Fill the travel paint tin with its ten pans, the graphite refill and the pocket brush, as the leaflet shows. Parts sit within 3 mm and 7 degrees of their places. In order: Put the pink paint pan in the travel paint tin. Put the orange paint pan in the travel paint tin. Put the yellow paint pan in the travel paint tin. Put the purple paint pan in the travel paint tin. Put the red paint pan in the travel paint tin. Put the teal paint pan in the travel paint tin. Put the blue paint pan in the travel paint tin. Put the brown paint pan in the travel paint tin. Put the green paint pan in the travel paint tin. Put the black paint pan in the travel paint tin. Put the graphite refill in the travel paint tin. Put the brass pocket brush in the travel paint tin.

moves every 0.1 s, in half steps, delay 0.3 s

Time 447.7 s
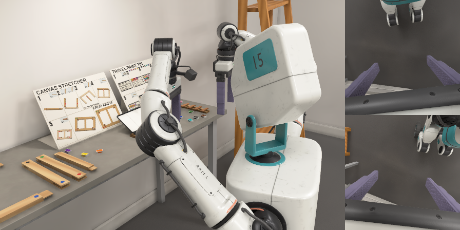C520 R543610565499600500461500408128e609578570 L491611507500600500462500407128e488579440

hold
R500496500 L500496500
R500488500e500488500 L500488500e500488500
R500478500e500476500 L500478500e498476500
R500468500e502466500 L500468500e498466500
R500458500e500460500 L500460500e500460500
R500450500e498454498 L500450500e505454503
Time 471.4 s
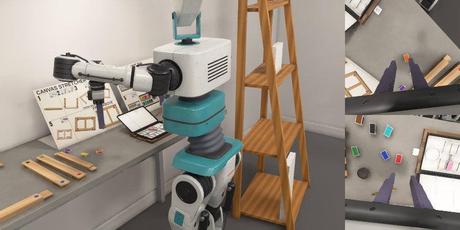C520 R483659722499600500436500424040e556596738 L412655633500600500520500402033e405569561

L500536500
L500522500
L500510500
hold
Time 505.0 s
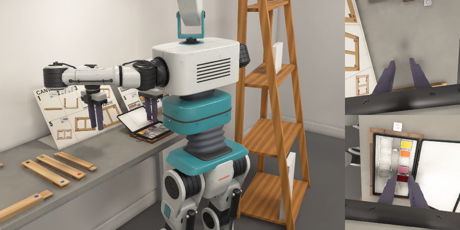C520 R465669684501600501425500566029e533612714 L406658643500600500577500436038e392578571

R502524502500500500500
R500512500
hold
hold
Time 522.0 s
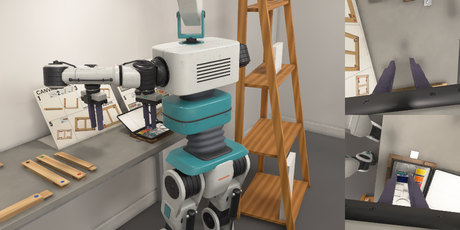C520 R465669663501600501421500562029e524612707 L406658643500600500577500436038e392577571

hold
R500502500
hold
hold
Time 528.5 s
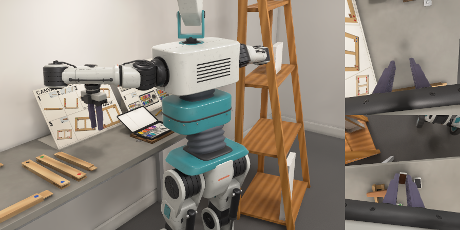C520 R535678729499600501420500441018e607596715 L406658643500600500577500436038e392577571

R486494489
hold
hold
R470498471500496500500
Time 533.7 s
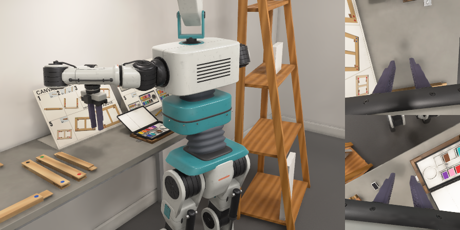C520 R508660701499600501402499480040e579599725 L406658643500600500577500436038e392577571

R518508604502536500500
R518510602502536500500
R517514598502534500500
R513522589502532500500
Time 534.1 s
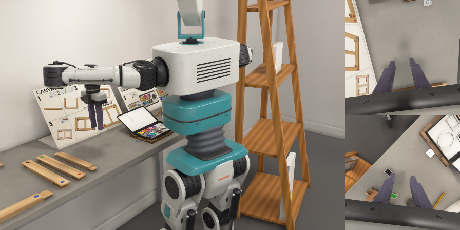C520 R513662724500600501400500507040e588597724 L406658643500600500577500436038e392577571

R508538557502526500500
R505550526502516500500
R503542507502508498500
R500526500
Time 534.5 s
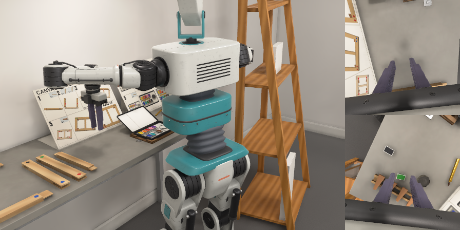C520 R516665745500600500405500533040e588598724 L406658643500600500577500436038e392577571

R498512500
hold
hold
R503510497500498500504
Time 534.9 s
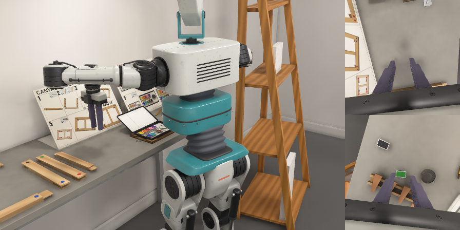C520 R517674749501600501408500540040e587601723 L406658643500600500577500436038e392577571

R505520495500496500500
R507526495
R505526497500498502500
R502522498
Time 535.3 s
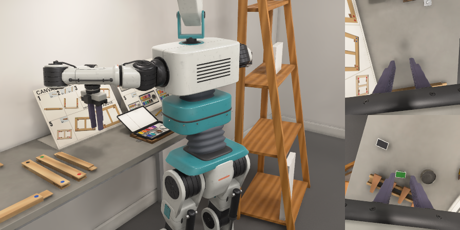C520 R517675748500600501408500540040e587601723 L406658643500600500577500436038e392577571

R500516500500498500500
R500510502
hold
R500500500
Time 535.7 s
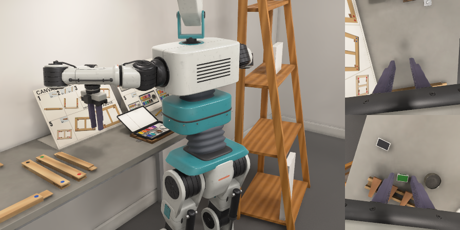C520 R518680748500600501408499538044e588603722 L406658643500600500577500436038e392577571

hold
R500498500500500500481
hold
hold
hold
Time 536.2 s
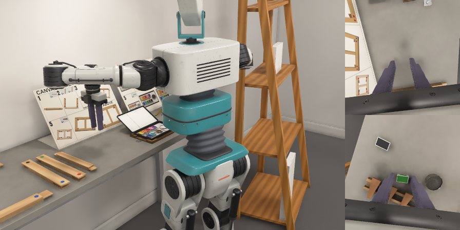C520 R518681748500600501407500537044e588603722 L406658643500600500577500436038e392577571

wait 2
R500498500500500500495
R498480500
R495460493500502500500
R481456465500506500500
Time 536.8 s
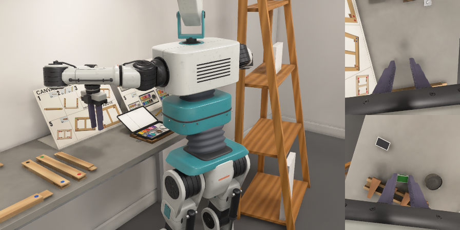C520 R518681748500600501407500537029e588603722 L406658643500600500577500436038e392577571

R468464442500508500500
R475480456
hold
R500502498498500500500
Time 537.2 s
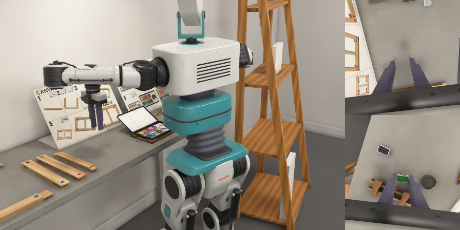C520 R515674743500600502408499540029e588601723 L406658643500600500577500436038e392577571

hold
R497500493
R479498465500504500500
R459494434500508500500
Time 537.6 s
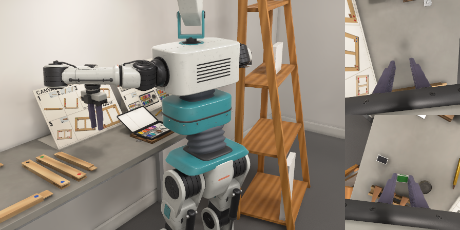C520 R513672739500600501409499541029e587601723 L406658643500600500577500436038e392577571

R447492415500510500500
R444492408500510500500
R445494406498510500500
R445494406498510500500e432508503
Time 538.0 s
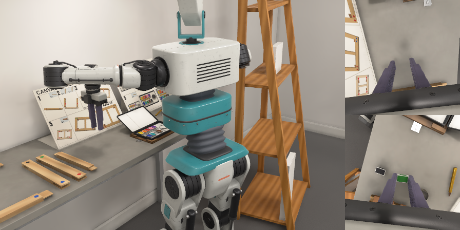C520 R507671729500600502411499545029e583602724 L406658643500600500577500436038e392577571

R443492406500510500500e426510500
R443492407500510500500
R443494407498510502500
R443494407498510502500
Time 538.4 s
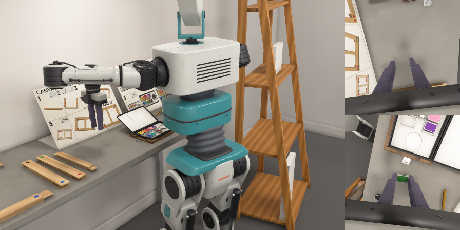C520 R495670708501600502414500552029e570605724 L406658643500600500577500436038e392577571

R444494408500510500500
R446496410500508500500
R449502417500508502500
R455510425500510502500
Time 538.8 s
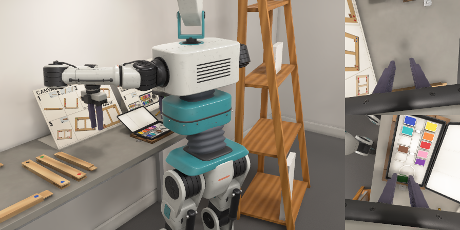C520 R483668688501600501419500558029e552609722 L406658643500600500577500436038e392577571

R470528450500508502500
R486542479
R497540495498502500500
R500526500
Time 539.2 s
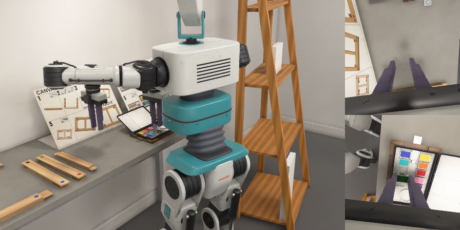C520 R472670671501600502423499564029e535612714 L406658643500600500577500436038e392577571

hold
hold
R500500500
hold
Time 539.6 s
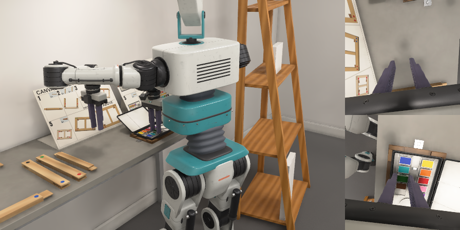C520 R472677669501600501424500565029e533615712 L406658643500600500577500436038e392577571

hold
R500502502
R500504502
R500508500
R500510500
hold
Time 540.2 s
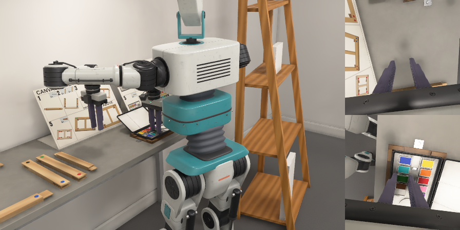C520 R471677670501600501424500565029e534615712 L406658643500600500577500436038e392577571

hold
hold
R500500500502500500514
R500500500502500500509
R500500500
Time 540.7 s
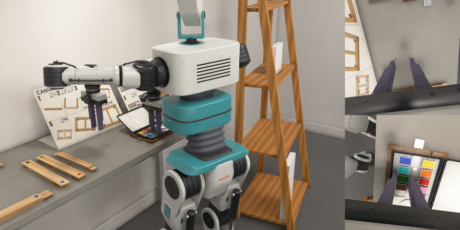C520 R471679670501600501424500565029e534616712 L406658643500600500577500436038e392577571

hold
R500490500
R500470500
R513458515
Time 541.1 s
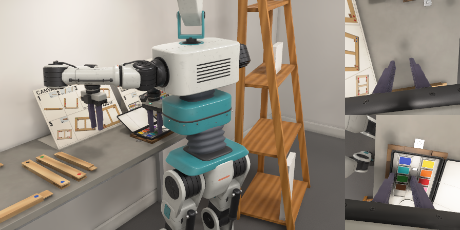C520 R471679670501600502424499565043e534616712 L406658643500600500577500436038e392577571

R537458539
R555468557498498500500
R561482567
R567492570e588492528
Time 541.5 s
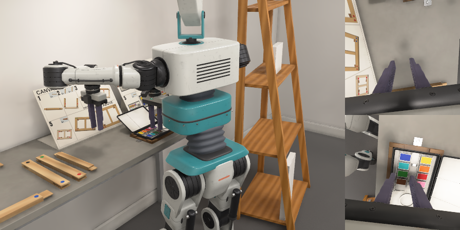C520 R474672672500600502424499565038e534614713 L406658643500600500577500436038e392577571

R570494573
R573494576
R573492578
R573490578
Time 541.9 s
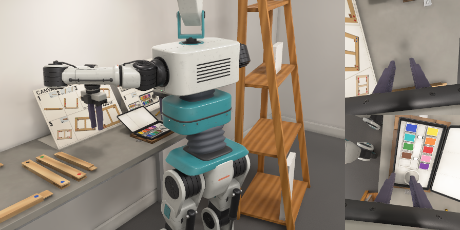C520 R487668687500600501423499564038e551610721 L406658643500600500577500436038e392577571

R573492578
R572492575
R570494573500498498500
R566498572
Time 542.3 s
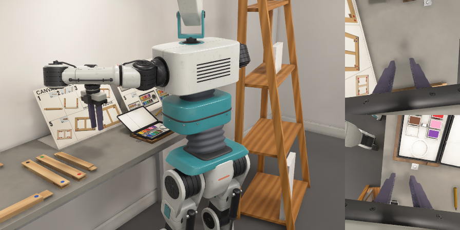C520 R503666704500600501423499564038e573606724 L406658643500600500577500436038e392577571

R563506569
R548520552
R525538526
R507542508
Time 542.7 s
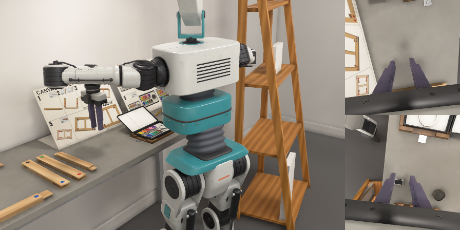C520 R518666720500600501422500563038e592600722 L406658643500600500577500436038e392577571

R500532500
R500518500
hold
hold
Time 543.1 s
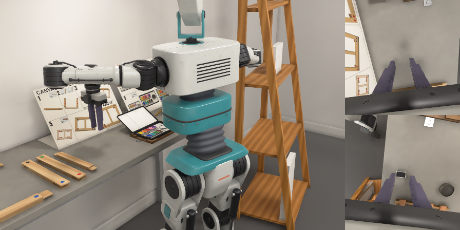C520 R523673725501600501422500563038e598600719 L406658643500600500577500436038e392577571

hold
R502510498500500500506
R505520497
R505524497500498500500
R504524499
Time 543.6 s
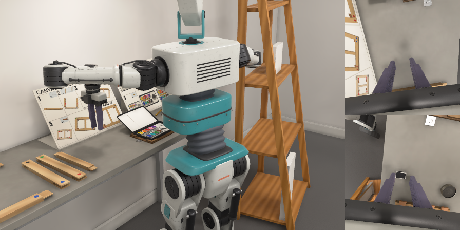C520 R523674725501600501423500563038e598601719 L406658643500600500577500436038e392577571

R502522498
R500516498
R500508500
hold
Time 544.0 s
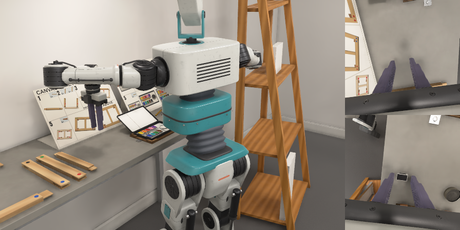C520 R524679724501600501422500563044e598603719 L406658643500600500577500436038e392577571

hold
hold
R500500500500500500481
hold
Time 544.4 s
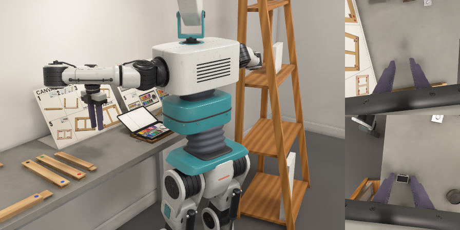C520 R524681724501600501422500563044e598603718 L406658643500600500577500436038e392577571

hold
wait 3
R498488500500500500495
R498470500
R487458487
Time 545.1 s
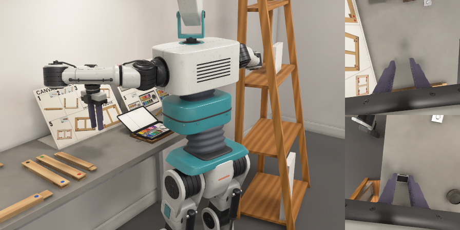C520 R524681724501600501422500563029e598603718 L406658643500600500577500436038e392577571

R463458463
R458468458500500500500
R478484477
hold
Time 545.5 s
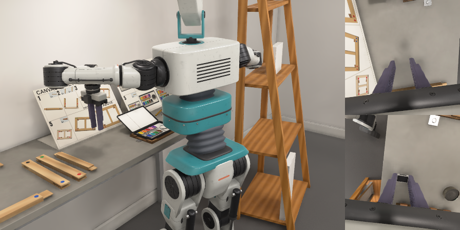C520 R523676723500600501422500563029e598602719 L406658643500600500577500436038e392577571

hold
hold
R472498471500502500500
R443494442
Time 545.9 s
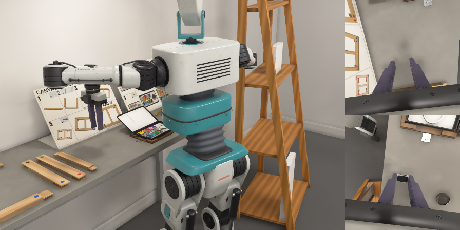C520 R518672718500600501422500563029e593603721 L406658643500600500577500436038e392577571

R428490429
R426490426
R426490426e403516505
R426490426e402510501
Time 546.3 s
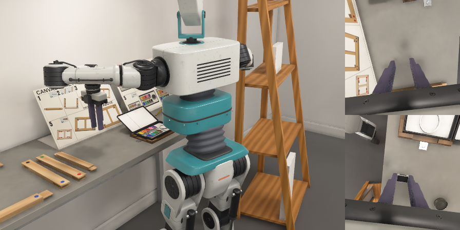C520 R512671712500600501423500563029e586605722 L406658643500600500577500436038e392577571

R426490426500502502500
R430494429
R433500434
R440510440
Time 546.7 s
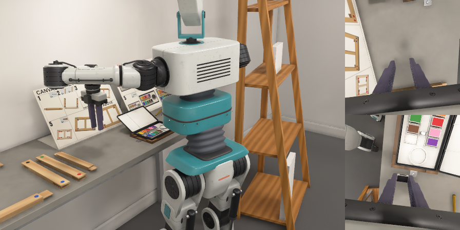C520 R495669695501600501423500563029e565609723 L406658643500600500577500436038e392577571

R462528461
R485542484
R498538498
R502524500
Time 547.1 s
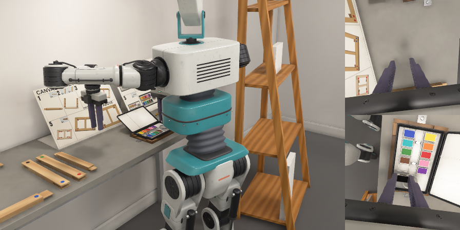C520 R481669681501600501423500564029e545611719 L406658643500600500577500436038e392577571

R502512502500502500500
hold
R500500500
hold
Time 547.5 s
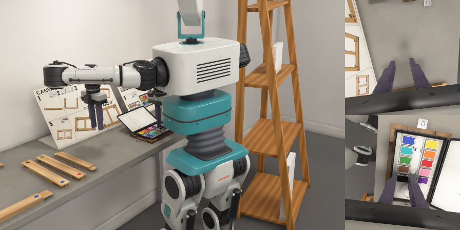C520 R479676679500600501423499564029e544615717 L406658643500600500577500436038e392577571

hold
R500502500
R500506498
R500510498
R500510500
R500506500
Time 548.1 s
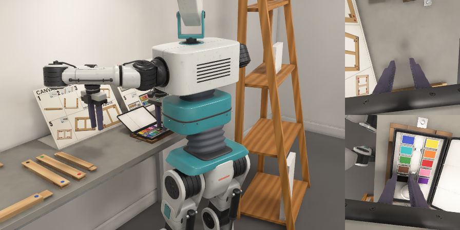C520 R479677679500600501424499565029e544615717 L406658643500600500577500436038e392577571

hold
hold
hold
R500500500500500500514
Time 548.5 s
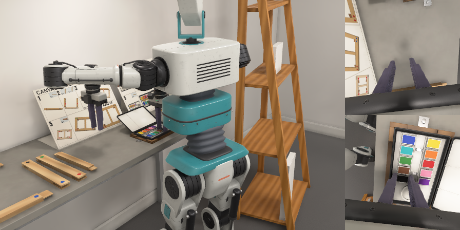C520 R479679679500600501424500565029e545616716 L406658643500600500577500436038e392577571

R500500500500500500509
hold
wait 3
R500490500
R500470500
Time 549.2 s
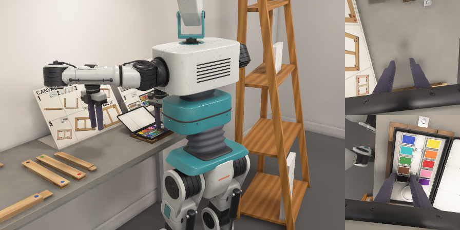C520 R479679679500600501424499565038e544616716 L406658643500600500577500436038e392577571

R504456519
R512458556
R520468584
R523482593
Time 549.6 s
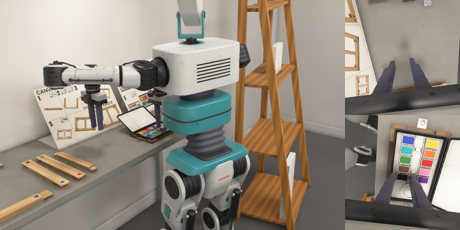C520 R479675679500600501424499565038e544615717 L406658643500600500577500436038e392577571

R524488597
R527492602
R526492606
R526492606
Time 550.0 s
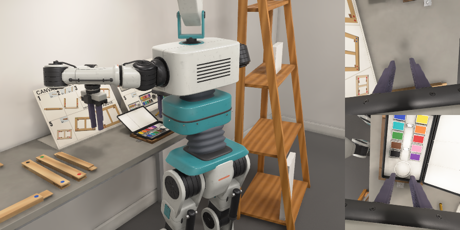C520 R483669697500600501424500565038e553609722 L406658643500600500577500436038e392577571

R526492606
R526490604
R526492604
R525494602
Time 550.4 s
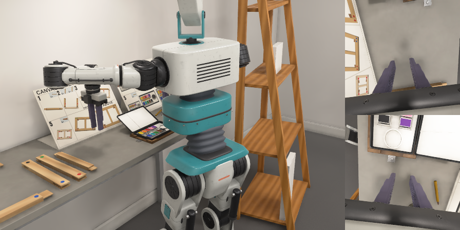C520 R489667720500600501424500565038e563604725 L406658643500600500577500436038e392577571

R524496597
R523500591
R517516571
R508538539
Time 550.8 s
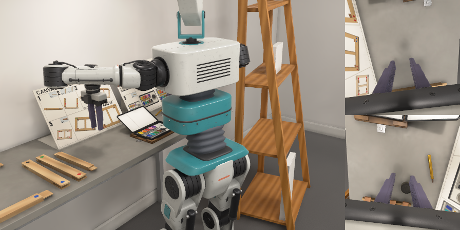C520 R495665743500600500424500565038e568600726 L406658643500600500577500436038e392577571

R501546513
R500534502
R500520500
hold
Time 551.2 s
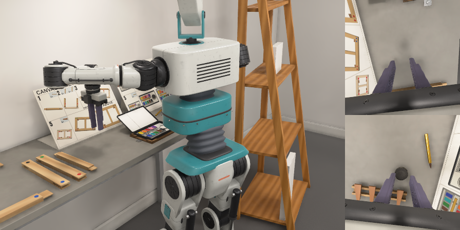C520 R498670755500600500424500565038e567600726 L406658643500600500577500436038e392577571

hold
hold
R504504499500500500518
R509510498
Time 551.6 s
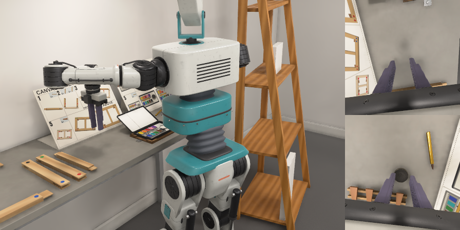C520 R497674755500600501424500565038e566602725 L406658643500600500577500436038e392577571

R507512497
R502512500
R498510500
R498512500
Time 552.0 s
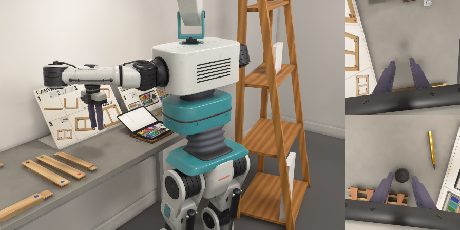C520 R499675755500600501424500565056e567603725 L406658643500600500577500436038e392577571

R500514500
R502514500
R500514500
R500512500
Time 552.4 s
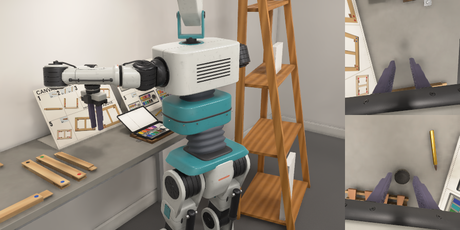C520 R498678755500600501424500565056e567604725 L406658643500600500577500436038e392577571

R500508500
hold
hold
hold
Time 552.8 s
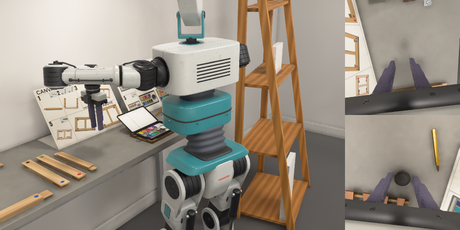C520 R499681755500600501424500565056e567605725 L406658643500600500577500436038e392577571

R500500500500500500481
hold
hold
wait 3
R500488500
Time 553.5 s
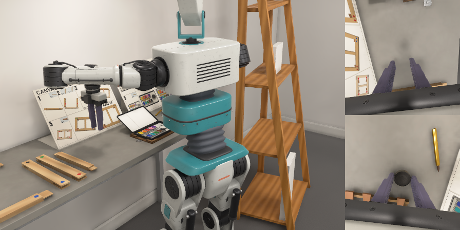C520 R499681755500600501424500565042e567605724 L406658643500600500577500436038e392577571

R500468500
R494456482
R483458447
R482470443
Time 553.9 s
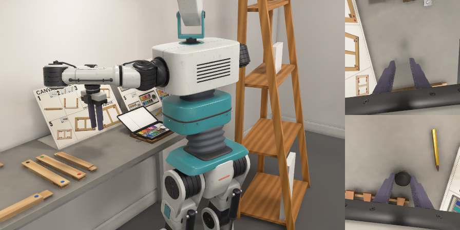C520 R499679755500600501424499565042e567605725 L406658643500600500577500436038e392577571

R492486470
hold
hold
hold
